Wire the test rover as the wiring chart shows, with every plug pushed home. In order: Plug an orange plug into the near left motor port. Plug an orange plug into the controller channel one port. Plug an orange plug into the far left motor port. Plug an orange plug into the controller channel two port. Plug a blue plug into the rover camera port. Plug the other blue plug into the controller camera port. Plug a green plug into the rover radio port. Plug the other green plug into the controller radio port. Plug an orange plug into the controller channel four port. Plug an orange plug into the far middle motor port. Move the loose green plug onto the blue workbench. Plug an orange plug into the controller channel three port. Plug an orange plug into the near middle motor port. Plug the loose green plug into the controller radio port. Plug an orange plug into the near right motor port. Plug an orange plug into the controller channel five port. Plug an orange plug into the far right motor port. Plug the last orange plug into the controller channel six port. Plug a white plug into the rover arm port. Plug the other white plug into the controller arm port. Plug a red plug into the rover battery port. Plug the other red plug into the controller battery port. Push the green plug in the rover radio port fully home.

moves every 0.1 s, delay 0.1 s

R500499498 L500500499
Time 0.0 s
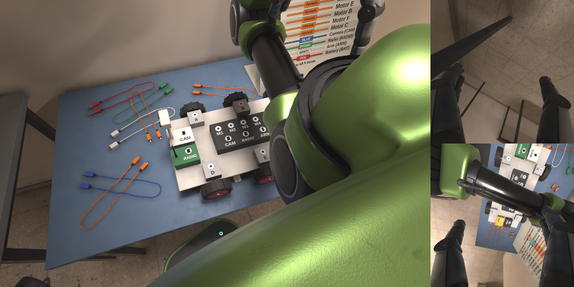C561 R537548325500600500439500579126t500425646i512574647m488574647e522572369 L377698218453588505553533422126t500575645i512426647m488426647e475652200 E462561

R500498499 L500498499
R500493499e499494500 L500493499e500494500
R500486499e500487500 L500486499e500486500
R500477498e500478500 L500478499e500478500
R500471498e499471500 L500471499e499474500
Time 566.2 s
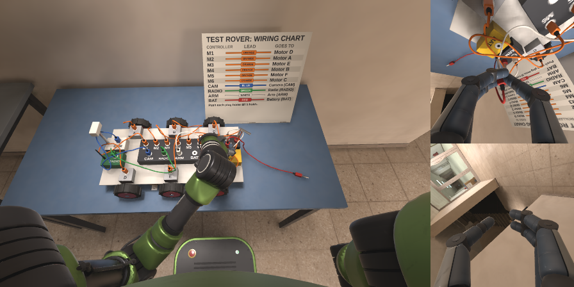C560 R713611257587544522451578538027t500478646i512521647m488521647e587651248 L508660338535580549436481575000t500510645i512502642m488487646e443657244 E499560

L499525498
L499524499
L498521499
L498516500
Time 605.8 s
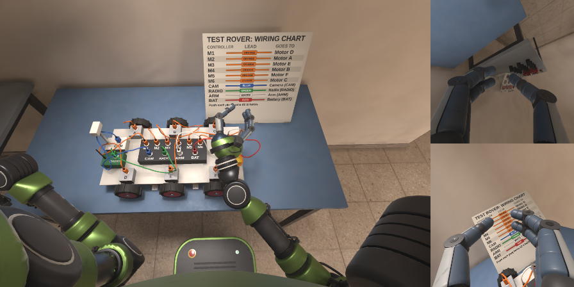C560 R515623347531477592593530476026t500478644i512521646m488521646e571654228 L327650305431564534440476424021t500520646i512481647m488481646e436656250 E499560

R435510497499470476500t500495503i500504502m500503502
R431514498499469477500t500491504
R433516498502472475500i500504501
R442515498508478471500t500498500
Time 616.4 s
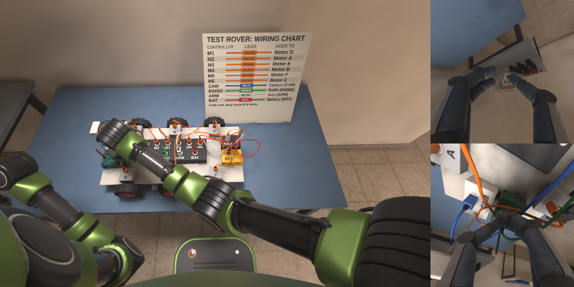C560 R404675343469595500549516414000t500496643i512499644m488512648e502633281 L327650305431564534440476424021t500520646i512481647m488481646e436656250 E499560

Rt500484502i500520502m500507498
Rt500482503i500519503m500509499
Rt500483503m500510500
Rt500493501m500508501
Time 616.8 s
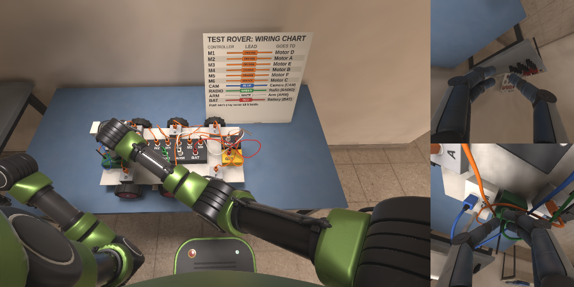C560 R404675343469595500549516414013t500485644i512513645m488515646e502633280 L327650304431564534440476424021t500520646i512481647m488481646e437656250 E499560

Rt500499500m500506501
Ri500502500
R502497498
R503494498m500501500
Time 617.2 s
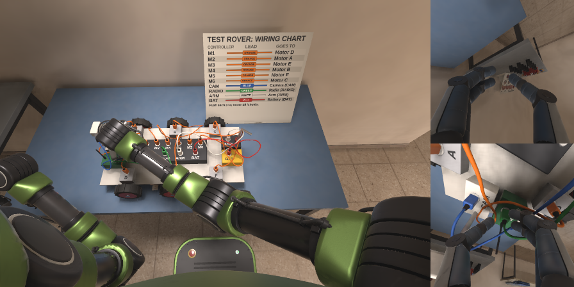C560 R404675343469595500549516414026t500478645i512520647m488523647e502633280 L327650304431564534440476424021t500520646i512481647m488481646e437656249 E499560

R504489497
R505484497i500501500m500500501
R507480496m500500501
R509477496m500499500
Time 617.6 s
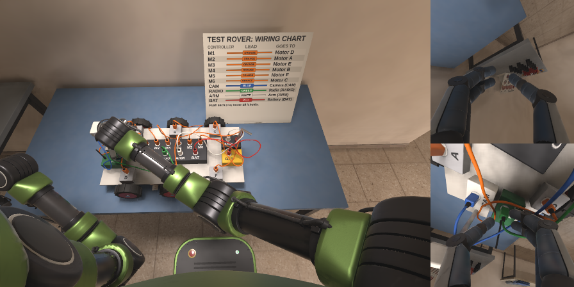C560 R405672342469595500549516414026t500478645i512520647m488523647e503633280 L327650304431564534440476424021t500520646i512481647m488481646e437656249 E499560

R509477496m500499500
R507479497i500499500m500498500
R506484497
R504489498
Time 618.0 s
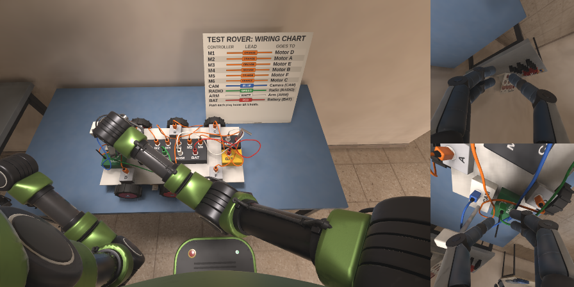C560 R407665341469595500549516414026t500478645i512520647m488521647e504634280 L327650304431564534440476424021t500520646i512481647m488481646e437656250 E499560

hold
R502497499
hold
hold
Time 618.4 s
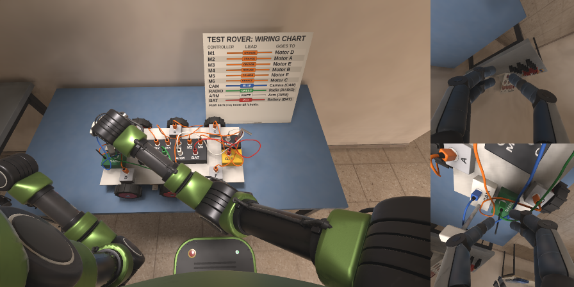C560 R408663341469595500549516414025t500478645i512520647m488520647e504634280 L327650304431564534440476424021t500520646i512481647m488481646e437656250 E499560

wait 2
R502496499
R503491500
R505480500
R510471502
R524462510501504501500
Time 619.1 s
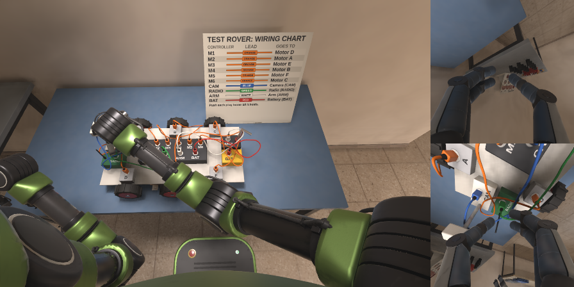C560 R409661341469595500549516414025t500478645i512520647m488520647e504634280 L327650304431564534440476424021t500520646i512481647m488481646e437656250 E499560

R540460520502510501500
R557465530502516501500
R567473534503520501500
R574483536503523501500
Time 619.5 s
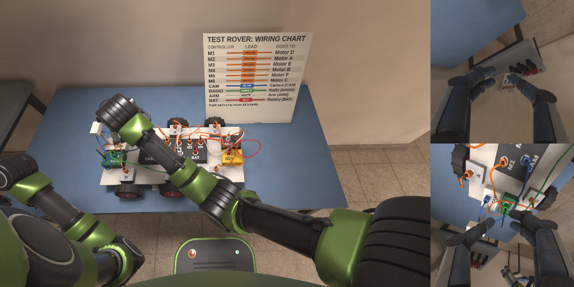C560 R421648348468595505539518410025t500478645i512520647m488520647e509637282 L327650304431564534440476424021t500520646i512481647m488481646e437656250 E499560

R578489535504524501500
R580493534504525501500
R582496532504526501500
R582498531504526502500
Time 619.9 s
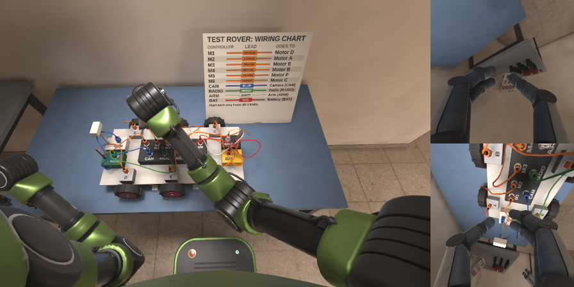C560 R446644360469594517514523404025t500478645i512520647m488520647e519642282 L327650304431564534440476424021t500520646i512481647m488481646e437656249 E499560

R583501529504526502500
R583503526504525501500
R584504522504524501500t500496500i500505500m500504499
R585506518504522501500t500488500i500513500m500513499
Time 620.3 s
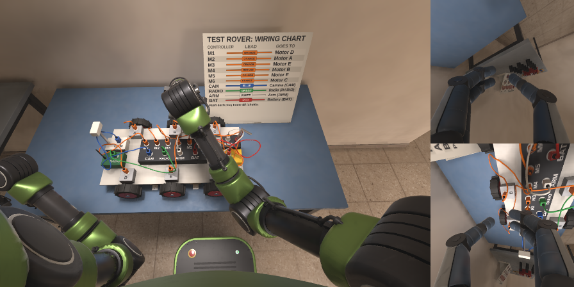C560 R468644368473592528490526404025t500478645i512520647m488520647e527646280 L327650304431564534440476424021t500520646i512481647m488481646e437656250 E499560

R587509513503520501500t500488500
R587512509503518500500m500509500
R587515505503516500500i500504500
R586516503503515500500
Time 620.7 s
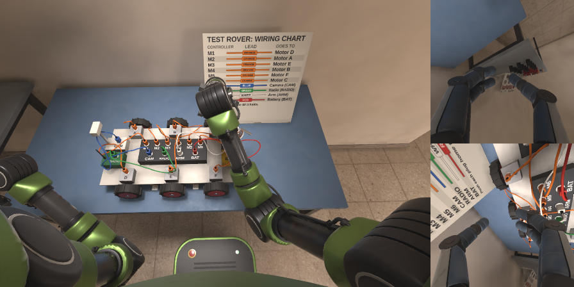C560 R499647374480590538465529411048t500467645i512532647m488532646e540651274 L327650304431564534440476424021t500520646i512481647m488481646e437656250 E499560

R586517501502513501500
R585517499502512501500
R585518496501510500500
R585518493501509500500
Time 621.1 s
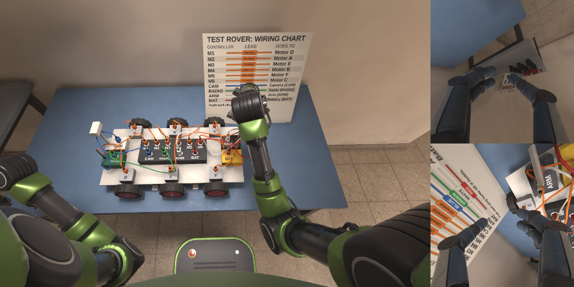C560 R523652375484589542454531417050t500466645i512532647m488532646e547654268 L327650304431564534440476424021t500520646i512481647m488481646e437656250 E499560

R585519491501507500500
R584519491501506500500
R580519492502505500500
R570517493501505499500
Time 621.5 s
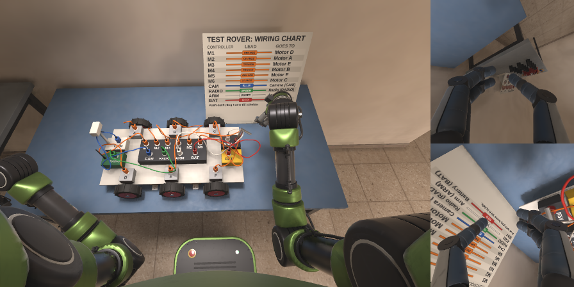C560 R550658373487589544447531421050t500466645i512532647m488532646e553656259 L327650304431564534440476424021t500520646i512481647m488481646e436656250 E499560

R556514494
R536508496
hold
hold
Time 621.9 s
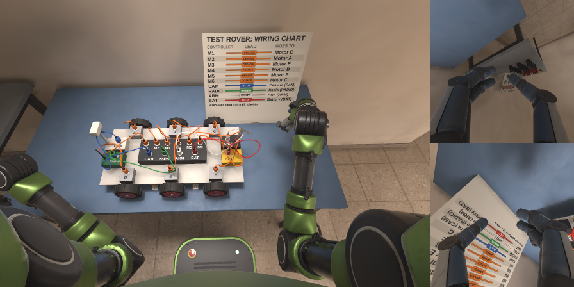C560 R571663371489589545444532424050t500466645i512532647m488532646e556656255 L327650304431564534440476424021t500520646i512481647m488481646e436656250 E499560

hold
hold
hold
hold
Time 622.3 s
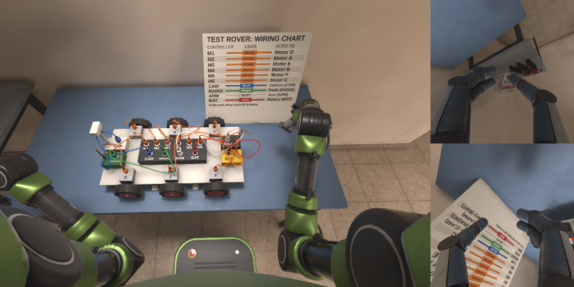C560 R572663371490589545444532424050t500466645i512532647m488532646e556656255 L327650304431564534440476424021t500520646i512481647m488481646e436656250 E499560

hold
hold
hold
hold
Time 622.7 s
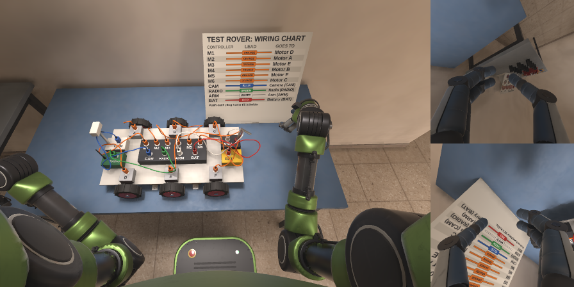C560 R572663371490589545444532424050t500466645i512532647m488532646e556656255 L327650304431564534440476424021t500520646i512481647m488481646e436656250 E499560

done
